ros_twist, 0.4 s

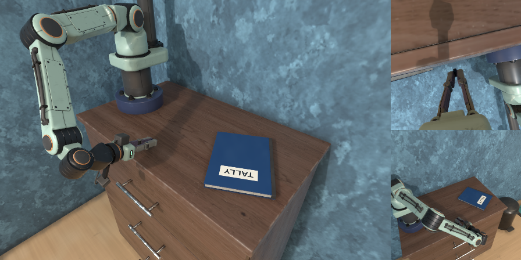R 253 -152 33, -17 92 -35, -98 -18 0, 7. Camera 673 -420 397, -57 60 -56, 73 68 -1

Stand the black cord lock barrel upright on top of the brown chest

twist: {linear: {x: 0.000, y: -0.001, z: -0.010}, angular: {x: 0.10, y: 0.02, z: -0.02}}
gripper: {position: 0.004}
